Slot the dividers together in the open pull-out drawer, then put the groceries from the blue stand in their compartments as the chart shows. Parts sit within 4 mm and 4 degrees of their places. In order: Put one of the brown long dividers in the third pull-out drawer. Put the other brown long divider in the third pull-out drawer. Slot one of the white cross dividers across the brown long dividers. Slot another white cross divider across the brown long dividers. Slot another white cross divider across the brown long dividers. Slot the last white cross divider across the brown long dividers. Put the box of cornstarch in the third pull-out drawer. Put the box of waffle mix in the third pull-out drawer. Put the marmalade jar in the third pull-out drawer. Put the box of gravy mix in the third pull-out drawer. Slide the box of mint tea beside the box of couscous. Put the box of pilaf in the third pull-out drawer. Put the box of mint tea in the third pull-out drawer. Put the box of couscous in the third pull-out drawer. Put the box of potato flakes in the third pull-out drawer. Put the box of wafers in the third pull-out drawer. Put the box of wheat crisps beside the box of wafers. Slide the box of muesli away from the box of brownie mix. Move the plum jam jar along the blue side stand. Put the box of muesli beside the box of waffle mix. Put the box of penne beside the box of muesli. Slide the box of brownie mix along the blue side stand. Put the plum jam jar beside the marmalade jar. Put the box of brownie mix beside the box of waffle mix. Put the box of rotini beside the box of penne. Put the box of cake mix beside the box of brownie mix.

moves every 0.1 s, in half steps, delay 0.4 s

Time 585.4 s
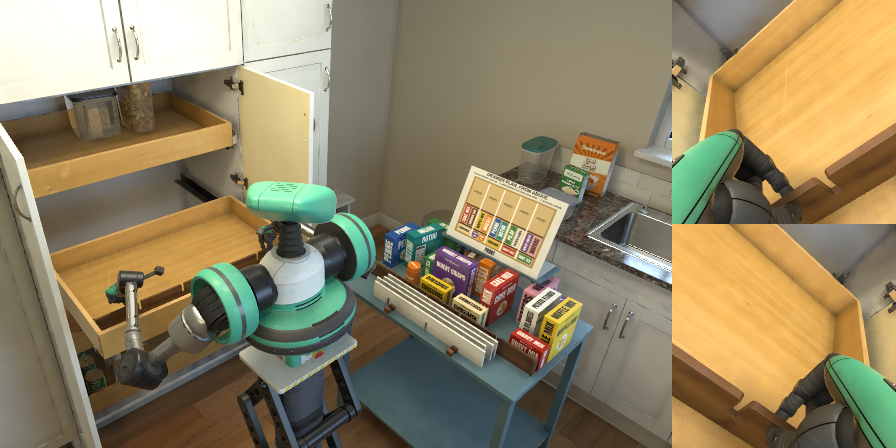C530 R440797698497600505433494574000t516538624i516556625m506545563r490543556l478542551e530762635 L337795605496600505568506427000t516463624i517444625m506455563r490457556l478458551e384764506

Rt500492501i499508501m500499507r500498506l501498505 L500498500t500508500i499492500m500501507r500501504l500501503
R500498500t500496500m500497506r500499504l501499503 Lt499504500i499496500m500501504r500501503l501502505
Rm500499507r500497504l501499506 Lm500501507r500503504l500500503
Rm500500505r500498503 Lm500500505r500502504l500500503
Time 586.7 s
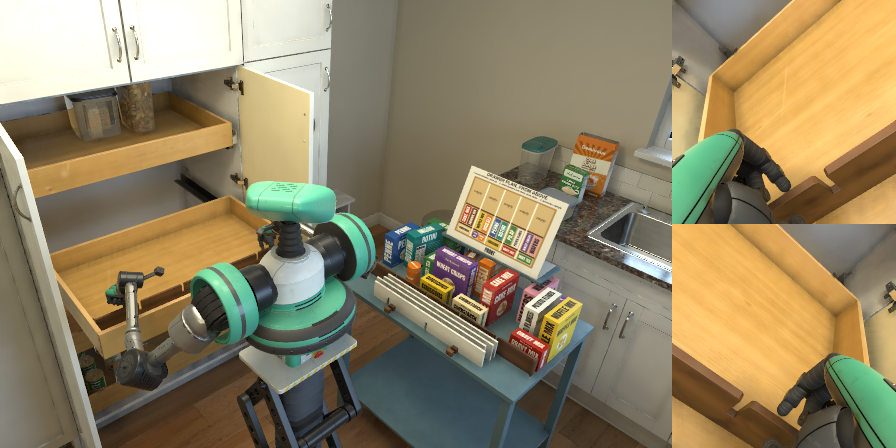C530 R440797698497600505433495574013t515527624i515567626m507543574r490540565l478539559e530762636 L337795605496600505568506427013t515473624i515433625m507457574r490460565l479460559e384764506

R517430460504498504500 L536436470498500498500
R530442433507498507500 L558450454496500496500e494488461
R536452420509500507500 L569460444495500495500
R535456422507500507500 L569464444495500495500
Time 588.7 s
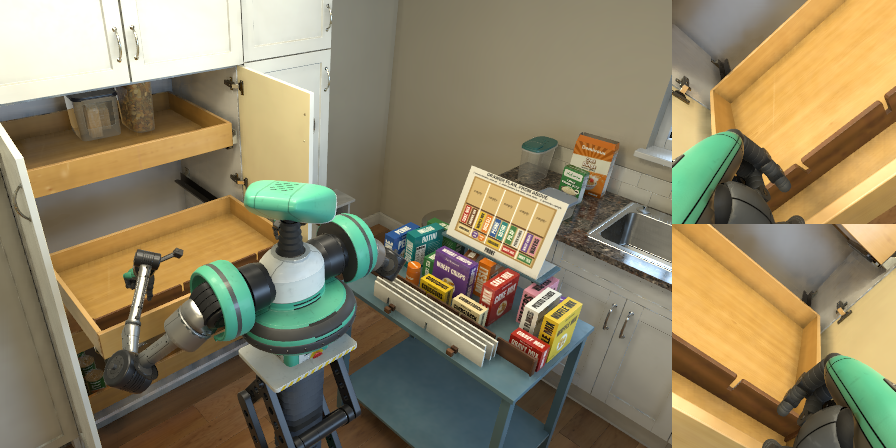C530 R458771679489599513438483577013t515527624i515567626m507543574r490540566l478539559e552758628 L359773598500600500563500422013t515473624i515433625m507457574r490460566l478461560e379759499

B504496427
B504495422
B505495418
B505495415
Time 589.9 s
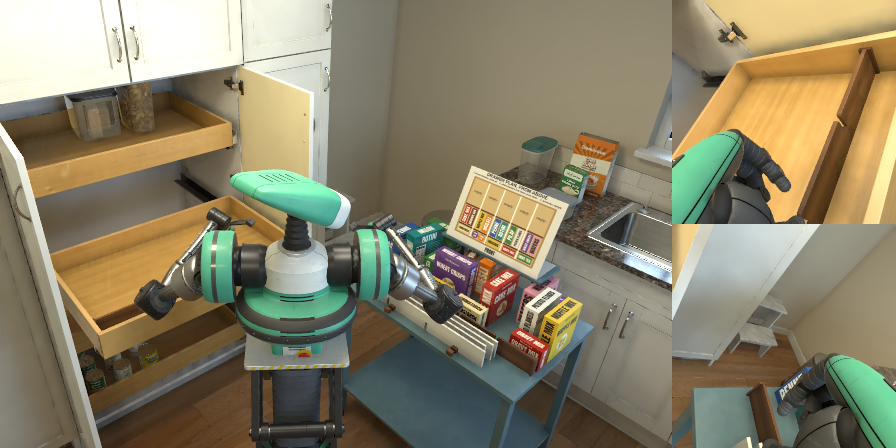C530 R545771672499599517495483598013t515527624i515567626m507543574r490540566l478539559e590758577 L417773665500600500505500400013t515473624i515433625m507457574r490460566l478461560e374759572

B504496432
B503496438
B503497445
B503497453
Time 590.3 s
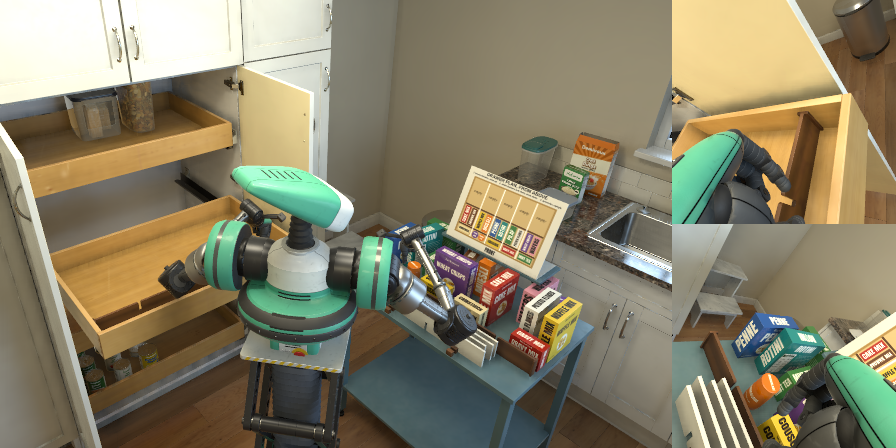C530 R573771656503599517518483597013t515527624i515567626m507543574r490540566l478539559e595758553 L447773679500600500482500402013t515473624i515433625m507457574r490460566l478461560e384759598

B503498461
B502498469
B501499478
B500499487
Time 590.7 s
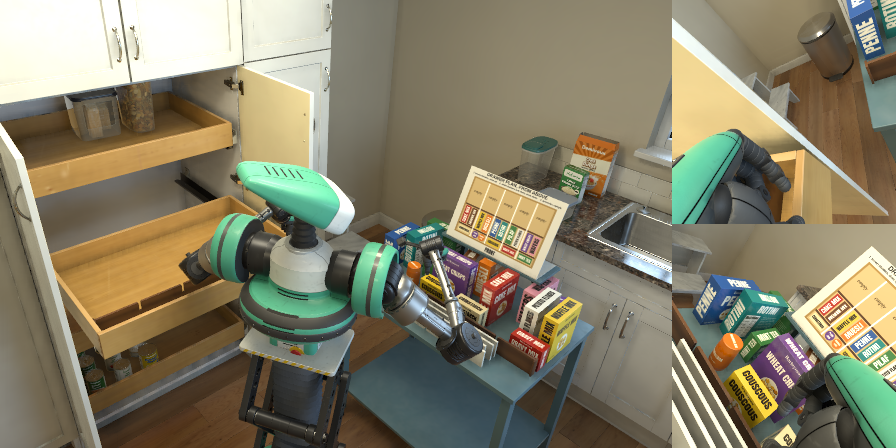C530 R591771640506599516534483592013t515527624i515567626m507543574r490540566l478539559e595758534 L471773684500600500466500406013t515473624i515433625m507457574r490460566l478461560e395759616

B501500493
B503500487
B507501472
B510500455
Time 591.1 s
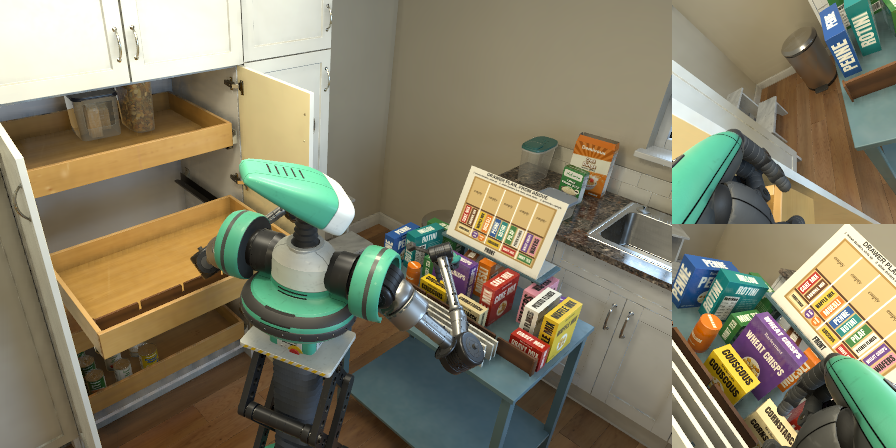C530 R598772632507599515542483589013t515527624i515567626m507543574r490540566l478539559e593758524 L482773685500600500458500409013t515473624i515433625m507457574r490460566l478461560e403759625

B513500443
B515500434
B517501429
B517500429
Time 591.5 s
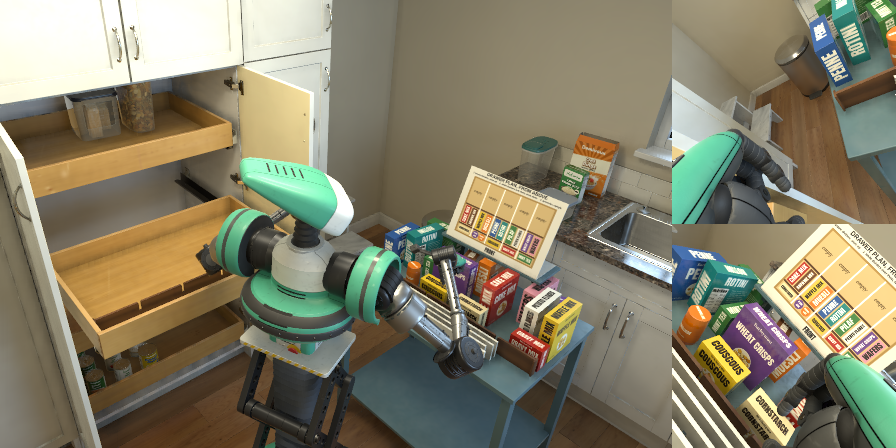C530 R603771626508599515547483587013t515527624i515567626m507543574r490540566l478539559e592758520 L490773686501600500453500412013t515473624i515433625m507457574r490460566l478461560e407759630

B515500434
B512500444
B509501458
B506500475
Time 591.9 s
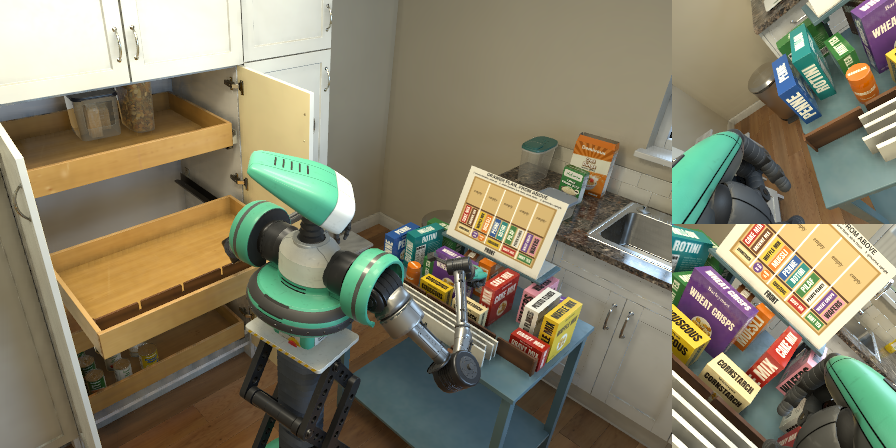C530 R617771609510599513562483576013t515527624i515567626m507543574r490540566l478539559e587758507 L518773689500600500437500422013t515473624i515433625m507457574r490460566l478461560e424759648

hold
hold
hold
R515516508i500497499 L513516512t500499500i500501500
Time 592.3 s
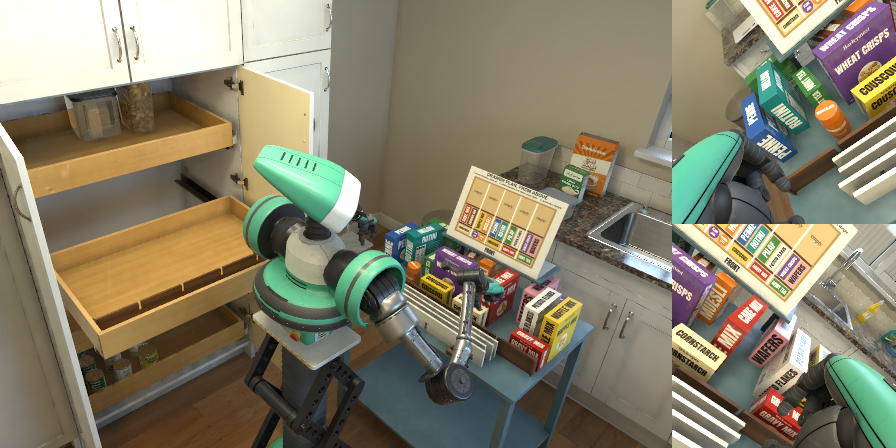C530 R626772594512599512573483567013t515527624i515567626m507543574r490540566l478539559e580758496 L539773687500600500427500432013t515473624i515433625m507457574r490460566l478461560e442759661

R534538518t500504499i501493498m500500499r500500499l501500499 L527534525t501492498i501508498m500500499r500500498l501500499
R551556528t499500501i500499500m500500501r500500501l501500500 L542550539t500498500i500502500m499500500r500500499l501500500
R561566533t500503500i501497500m499500500r500501500 L549560546t501491498i501509498m500500498r500500498l500500499
R565570534t501510498i502491498m500501498r500501498l500501498 L553564548t500501500i500499500m500500501r500500501l500500501
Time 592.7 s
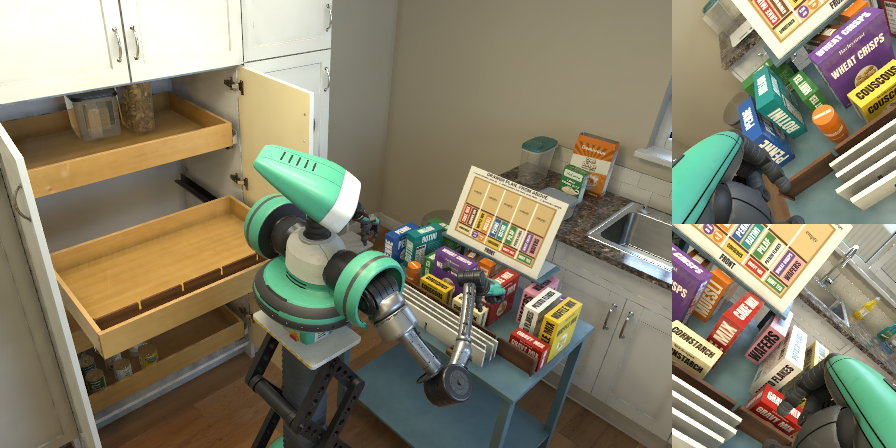C530 R626771593512599511573483566013t515527624i515567626m507543574r490540566l478539559e580758495 L540773687500600500426500433013t515473624i515433625m507457574r490460566l478461560e444759663

R563572533t500500501i500502500m500501500r500500501l500500501 L551564548t500504501i499496501
R563570533502498498500t500497501m500500501r500499501l500500501 L551564550
R563572533t499494501 L551566548i499497501
R559572531 L547568544
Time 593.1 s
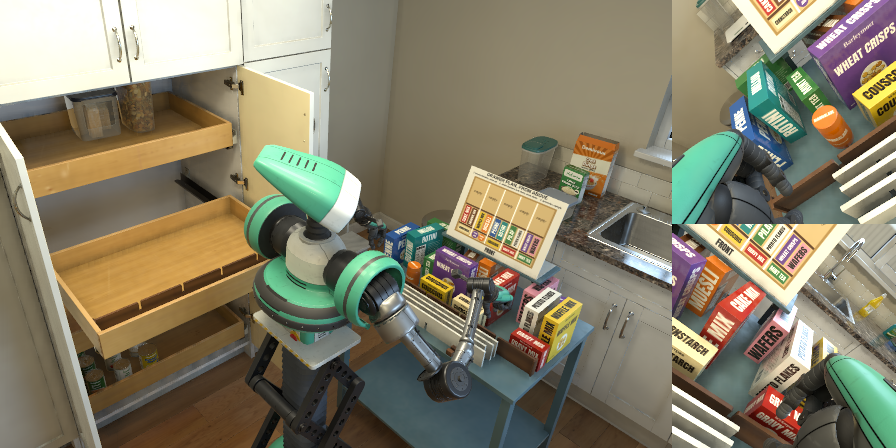C530 R639785599512599511573484566006t516531624i516560625m506543573r490541565l479539559e581761503 L551786696500600499426499433002t516466623i516441624m506457573r490460565l479461559e453762662

R549572528 L540566537
R532564518i499500500 L523558525
R515550508 L511546511
R504528500 L502526502
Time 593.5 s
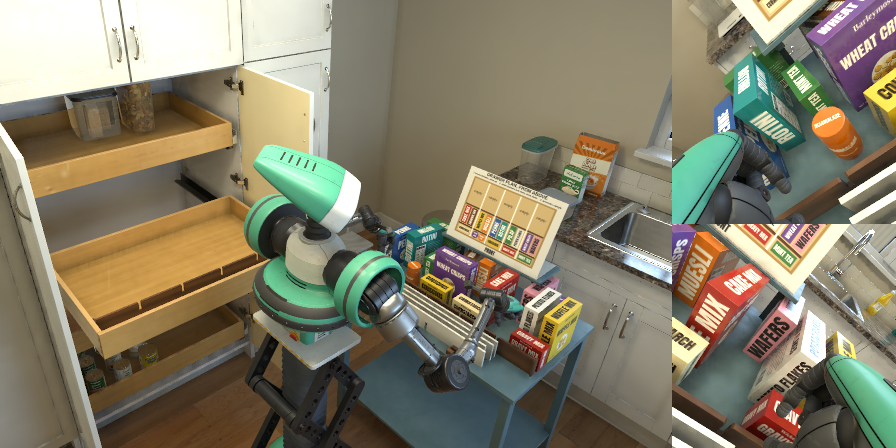C530 R650798605512599511572484567011t515529624i516565625m506543574r490540566l479539560e582763510 L560797705500600499426499433011t515472624i515435625m506457575r490460566l479461560e461763661

hold
L498500500
hold
L500500500
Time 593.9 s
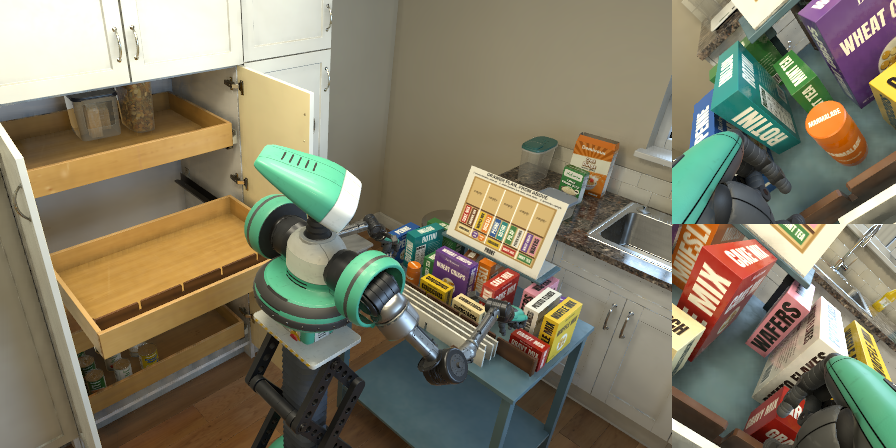C530 R656810608512599511572483567011t515528624i515565625m506543574r490540566l479539560e582765518 L565809709500600499426499433011t515472624i515435625m506457575r490460566l479461560e468764660

hold
L502498498
R500500498
hold
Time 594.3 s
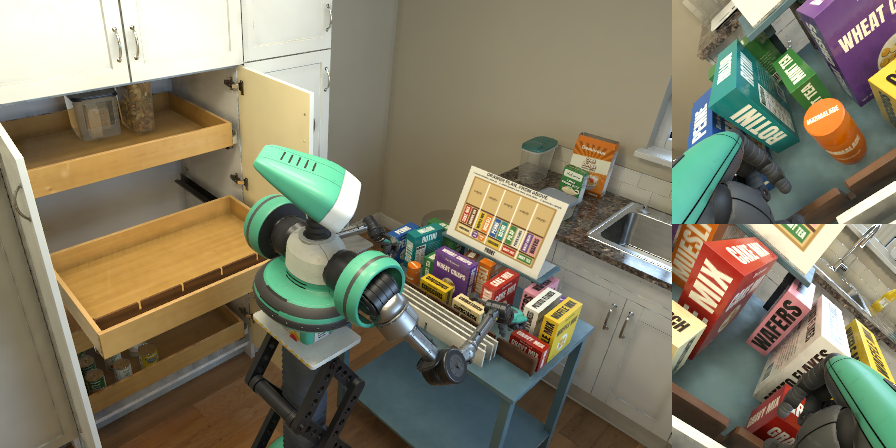C530 R656811608513598512572483567011t515528624i515565625m506543574r490540566l479539560e582765518 L564809709500600500426500433011t515472624i515435625m506457575r490460566l479461560e468764659

hold
hold
R500500498 L502500498500498498500
Rt501510498i502491498m500500499r500501499l500500499
R500500498t500502500i500499500m500501500r500501500l501500500 L502500498
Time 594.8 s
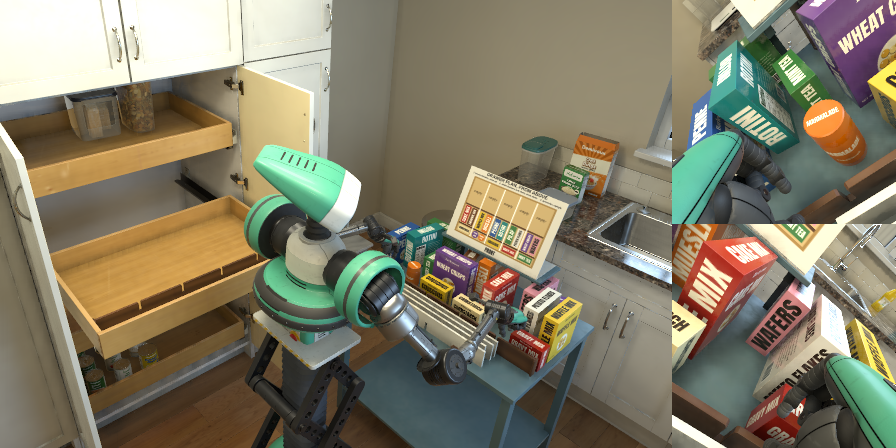C530 R656811608513598512572483567011t515528624i515565625m506543574r490540566l479539560e582765518 L565809709500600500426500433011t515472624i515435625m506457575r490460566l479461560e468764659

Rt501507499i501494499m500500499r500500499
Rt502518494i503483494m500500497r500500497l500500498
Rt500501500i500499500m500500501r500499500l499500500
R500502500t500507498i500494498m500500499r500500499l500500499 L500502500
R500518500t499490503i498509503m500500502r500500502l500500501 L500516498
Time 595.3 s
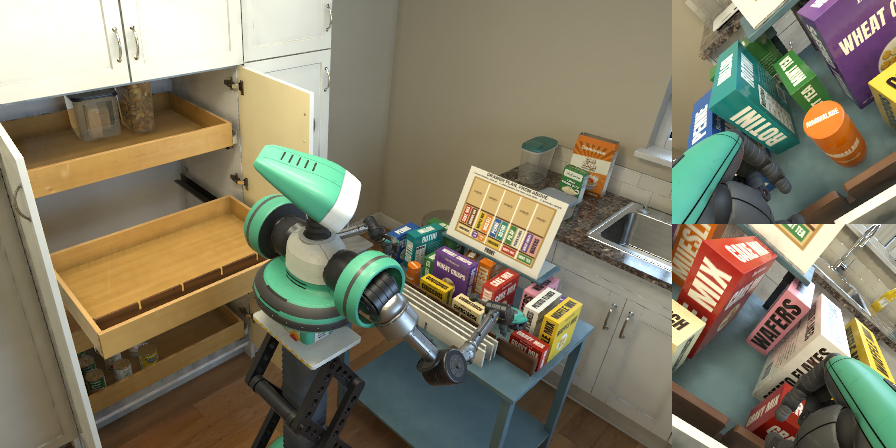C530 R656811607513598512572483567005t515533624i516561624m506544574r490541566l479539559e582765518 L565809709501600500427501432011t515472624i515435625m506457575r490460566l479461560e468764659

R500534500t499492502 L500534498500502502500
R500542500 L500542498
R500540500500502498500 L500540500
R500538500 L498536502
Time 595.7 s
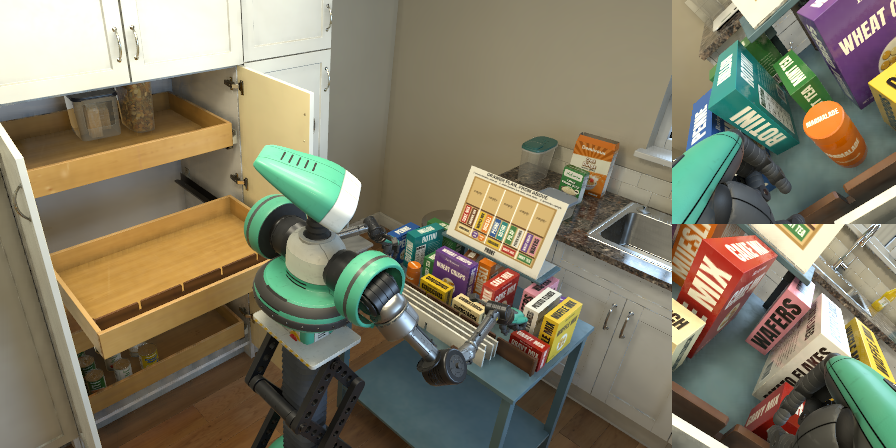C530 R656811607513598512572483567000t516540622i517554623m506544573r490540565l478539559e582765518 L565809709501600500427501432011t515472624i515435625m506457575r490460566l479461560e468764659

R500534498 L500530502
R500518500i499502500 L500518500
hold
hold
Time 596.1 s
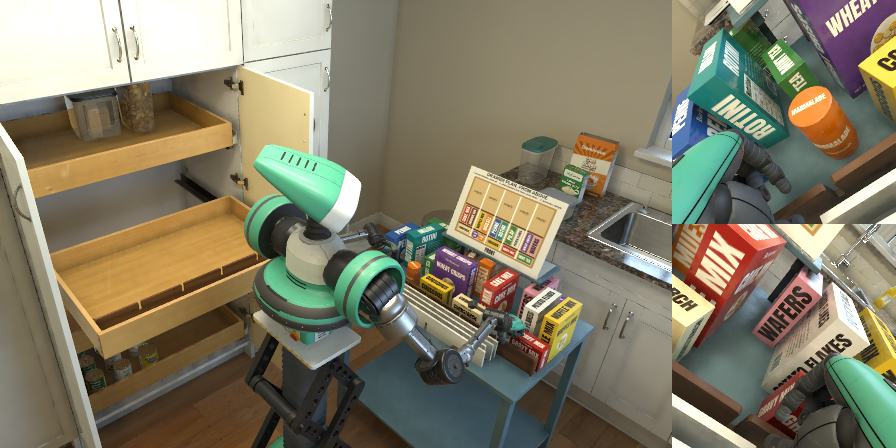C530 R656821607513598512573482566006t515532624i516561625m506544574r490540566l478539559e580767520 L565818708500600500426500433011t515472624i515435625m506457575r490460566l479461560e469766657

hold
Rt500504500i500497500 L500500500t500495500i501505500
hold
Rt500504500i500496500 Lt500495500i501505500
Rt500504500i501496500 Lt500496500i500505500
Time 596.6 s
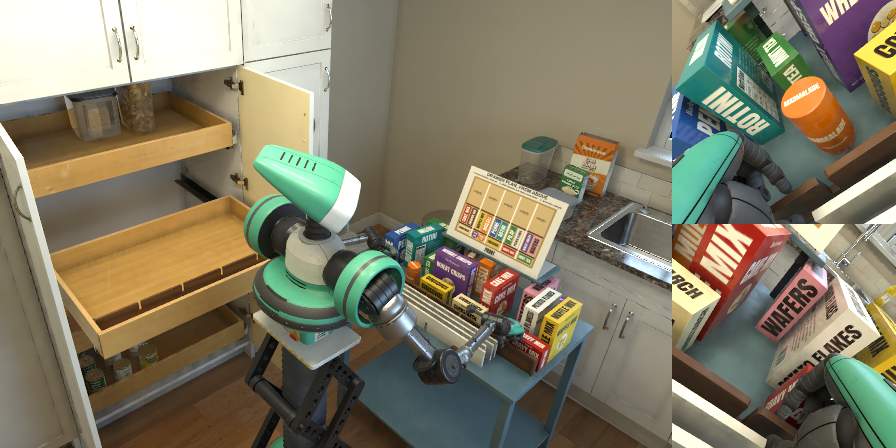C530 R656823607514598512573482566007t515531624i516562625m506544574r490540566l478539559e580768521 L565821708500600500426500433011t515472624i515435625m506457575r490460566l479461560e470766657

Rt500499500i501496500 Lt500496500i500505500
Ri501496500 Lt500496500i500505500
Rt500502500i500499500 Lt500496500i500501500
Rt501518494i502485493m500500498r500500498l501500499 Lt500499499i501503499
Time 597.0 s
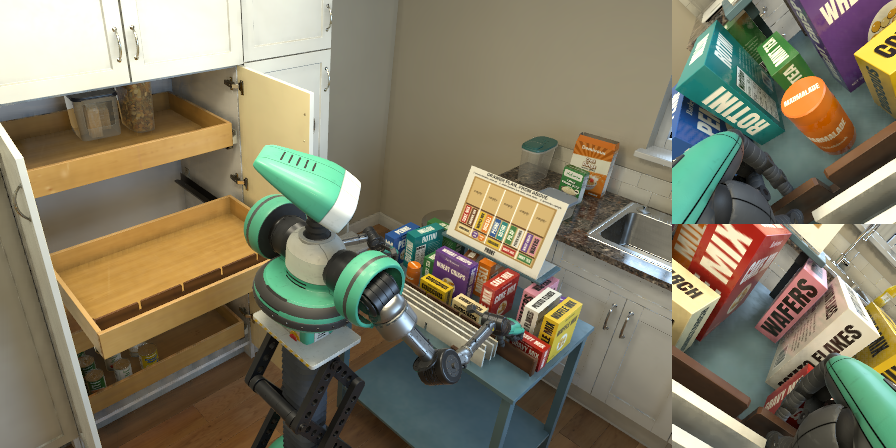C530 R656823607514598512573482566001t515535624i516558625m506544574r490540566l478539559e580768521 L565821708500600500426500433003t515467624i516440626m506457574r490460566l479461560e470766657

Rt504533485i506471484m500500497r500500497l501500497 Lt501484494i503518493m500500498r500500498l500500498
Rt506540477i509463475m500500497r500500497 Lt503470485i506532483m500500497r500500497l501500497
Ri508464476m500500497r500500497l501500497 Lt506461477i509539474m500500497r500500497
Rm500500497r500500497 Li509538475m500500497r500500497l501499497
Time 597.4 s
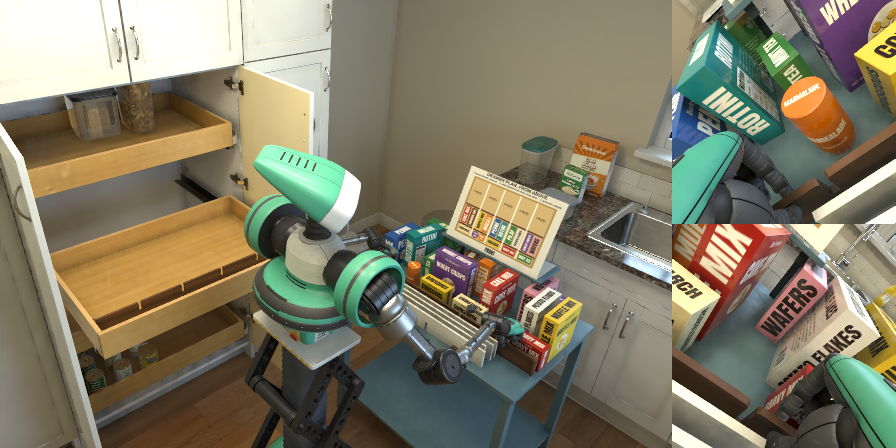C530 R656823607514598512573482566000t515536624i516555625m506544574r490540566l478539559e580768521 L565821708500600500426500433000t515463625i516443626m506457574r490460566l479461560e470766657

Ri508463476m500500497r500500497l500501498 Lm500500497r500500497
Rt505537479m500500497r500500497l500500498 Lt505462478m500500497r500500497l500500498
Lm500500497r500500497l500500498
Ri508463475m500500497r500501497l500501498
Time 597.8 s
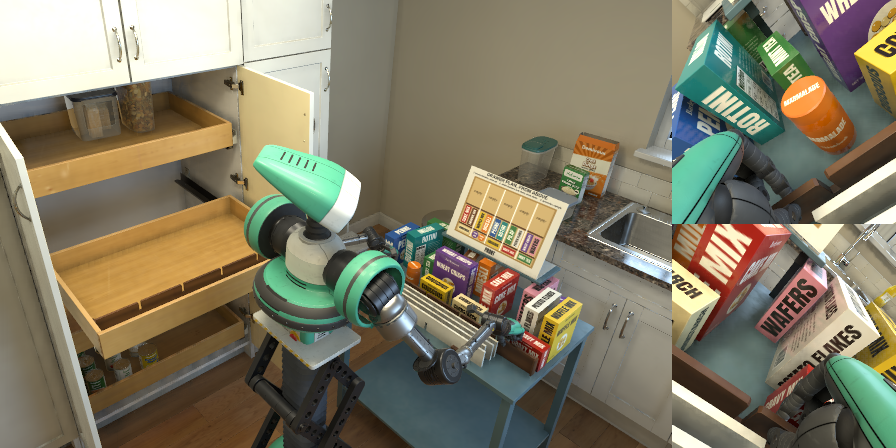C530 R656822608514598512573482566000t515539623i516555625m506544571r490540562l479539556e580768521 L565821708500600500426500433000t516462624i516446625m506456571r490460563l479461557e470766657

Lm500500497r500499497l500499498
hold
Rm500500497r499501499l500501499 Lm500500497l500499498
Lr500499498
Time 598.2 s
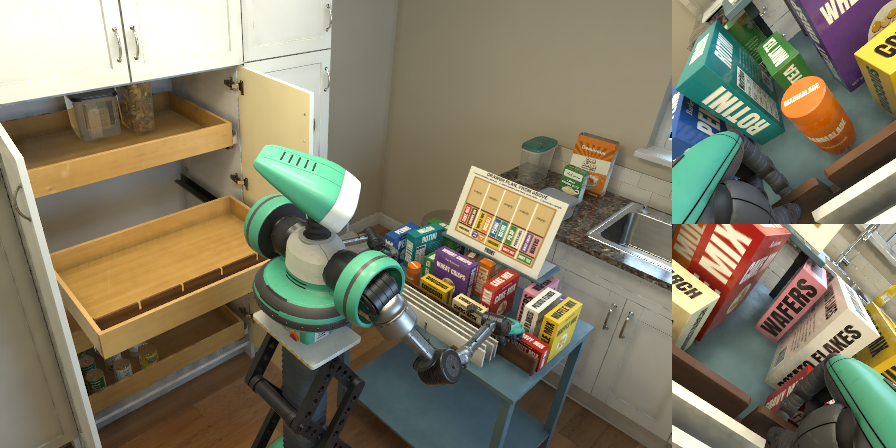C530 R656822607514598512573482566000t515539623i517555625m506545568r490540559l479540553e580768521 L565821708500600500426500433000t515461623i516445625m507456567r490460559l479460554e470766657

R498492500 L500488500
R498472500m500500498r500502499 L500466500m500499498r499499499l500499499
R498448500 L500446500
R498436500 L500436498
R496432500500498500500 L496434498
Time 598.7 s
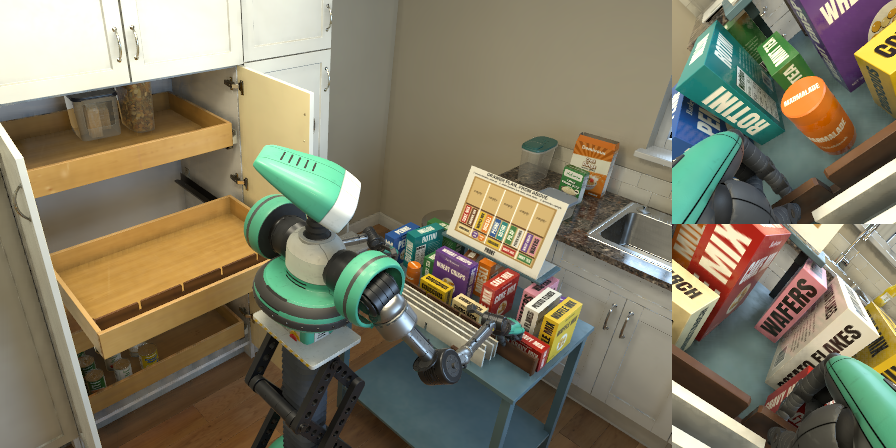C530 R656822607514598512573482566000t515539623i517555625m506545565r490541557l478541552e580768521 L565821708500600500426500433000t515461623i516445625m507456564r490459557l478459552e470766657

R494432499 L493432495498500500500
R492430499500496500500 L485432490498498500500
R486430500500496500500 L476432485500496500500e472488515
R478430499500492500500 L458432477500494500500
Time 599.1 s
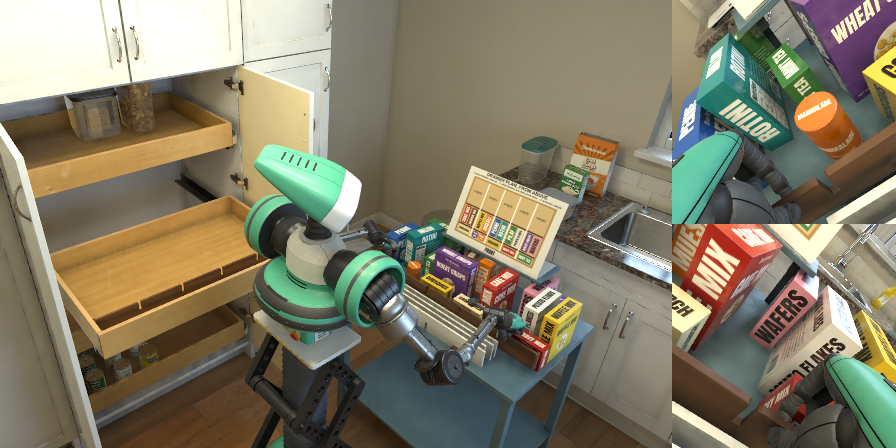C530 R656815607514598511573482566000t515539623i516555625m507545564r490543556l478542551e581767519 L565812709500600500426500433000t515461623i516445625m507455563r490458556l478458551e468765658

R468434500500490502500 L439434467498490500500
R462438500500488502500 L424436457498488502500
R458440501500486500500 L419438452498488502500
R456442501500486500500 L417440450498488502500
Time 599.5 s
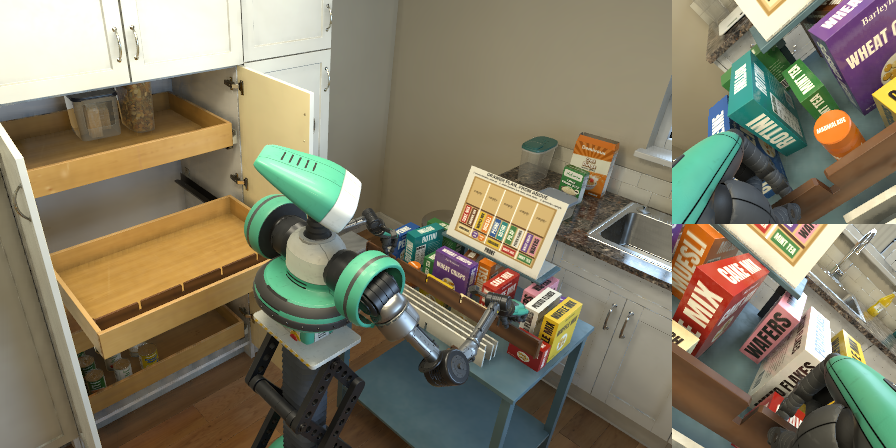C530 R654799607514598512571482568000t515539623i516555625m507545563r490543556l478542551e584763515 L561797707501600500428501431000t515461623i516445625m507455562r490458556l478458551e462762661

R456442501500486500500 L417442448498488502500
R455444503500486502500 L419444448498488502500
R457448503500486502500 L425446453498488502500
R461454504502488502500 L436454458498490502500
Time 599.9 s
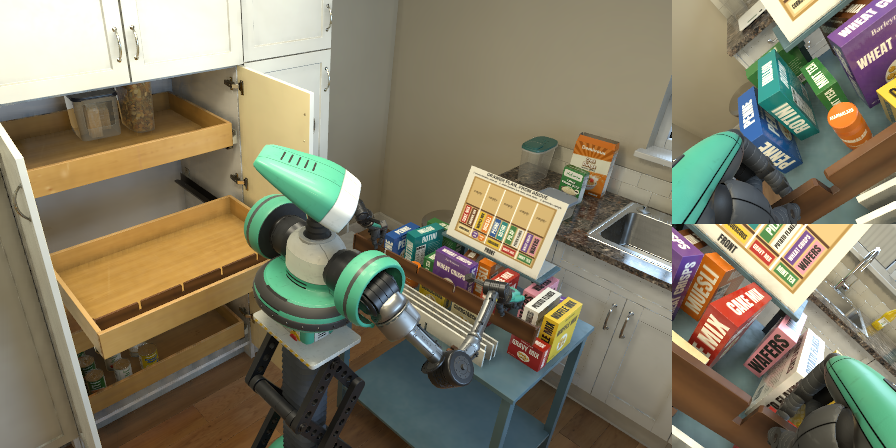C530 R648788608513598512566482573000t515539623i516555625m507545563r490543556l478542551e585761512 L548785700501600500433501426000t515461623i516445625m507455562r490458556l478458551e451762662

R470462502502490500500 L450462466498492502500
R477476503 L467474476
R488488503500496502500 L485488488500498502500
hold
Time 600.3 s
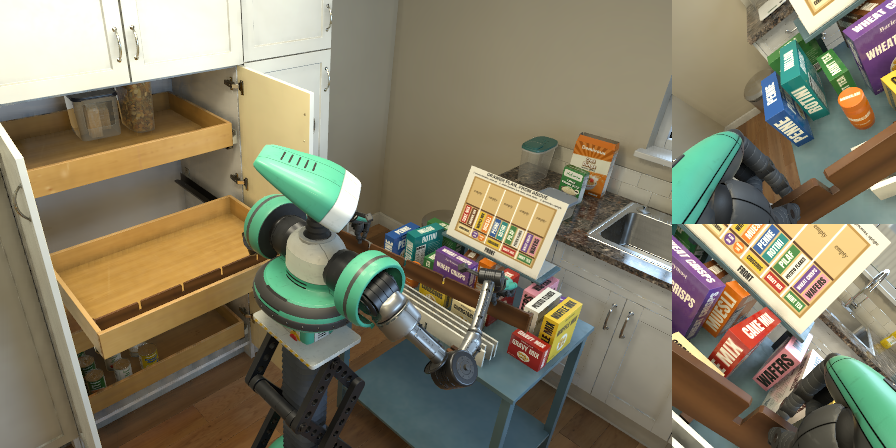C530 R639777608511599513560483578000t515539623i516555625m507545563r490543556l478542551e586759509 L531774691501600500440501420000t515461623i516445625m507455562r490458556l478458551e438759661

hold
L502500498t507463479r500499500
B500500501
B499500505
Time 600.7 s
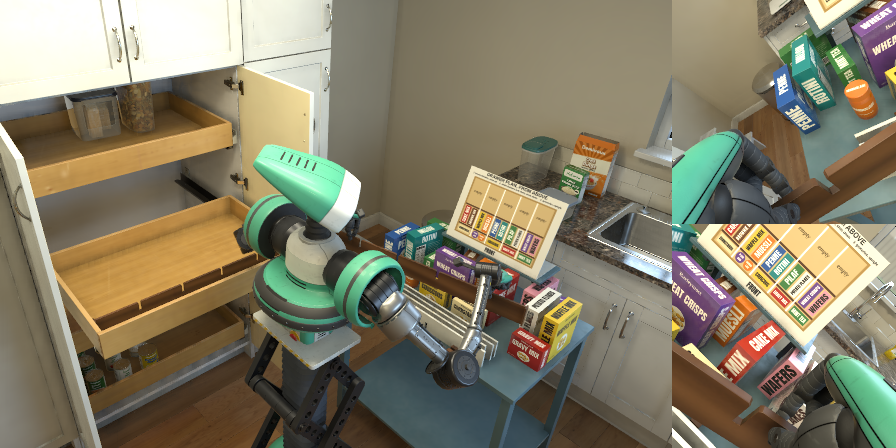C530 R635771608510598514556483581000t515539623i516555625m507545563r490543556l478542551e587757508 L523768686500600500443500418000t515461623i516445625m507455562r490458556l478458551e432757660

B498499512
B497499520
B496499527
B494499534
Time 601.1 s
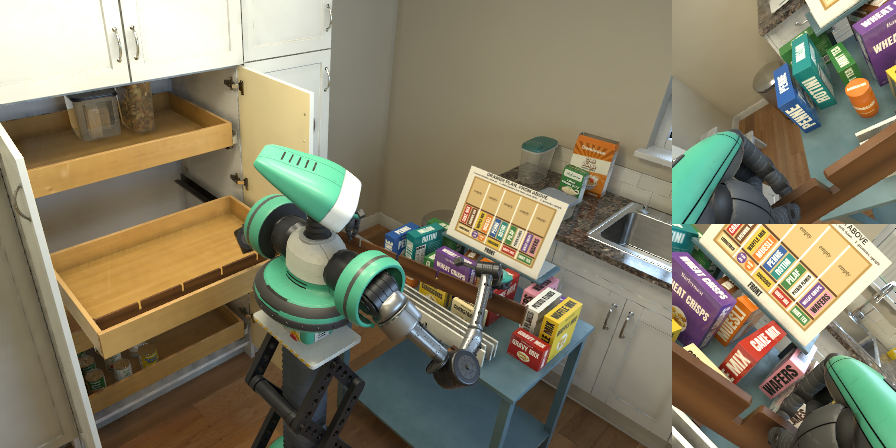C530 R635771608510599514556483581000t515539623i516555625m507545563r490543556l478542551e587757508 L523768686500600500443500417000t515461623i516445625m507455562r490457556l478458551e432757660

B493498541
B493498548
B492498553
B491498559
